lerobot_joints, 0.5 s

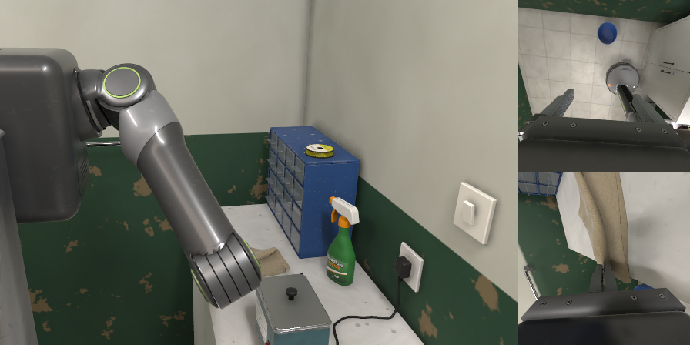R joints -46 27 111 16 -9 100, 262 -398 942, 82 -5 -57, -56 2 -82, 3. L joints 6 145 134 -41 60 -151, 310 321 1370, 0 0 -100, 0 -100 0, 110. Torso joints 921. Camera -749 -281 1576, 92 -22 -34, -22 -98 3
{"right_j1.pos": -45.9, "right_j2.pos": 27.2, "right_j3.pos": 111.2, "right_j4.pos": 16.3, "right_j5.pos": -9.0, "right_j6.pos": 99.8, "right_grip.pos": 2, "left_j1.pos": 6.4, "left_j2.pos": 145.3, "left_j3.pos": 134.5, "left_j4.pos": -40.6, "left_j5.pos": 60.4, "left_j6.pos": -151.1, "left_grip.pos": 100, "t1.pos": 920.8}

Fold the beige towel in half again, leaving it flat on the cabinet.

{"right_j1.pos": -45.8, "right_j2.pos": 26.4, "right_j3.pos": 110.1, "right_j4.pos": 17.5, "right_j5.pos": -7.9, "right_j6.pos": 98.2, "right_grip.pos": 16, "left_j1.pos": 6.5, "left_j2.pos": 145.2, "left_j3.pos": 134.5, "left_j4.pos": -40.6, "left_j5.pos": 60.4, "left_j6.pos": -151.1, "left_grip.pos": 100, "t1.pos": 920.8}
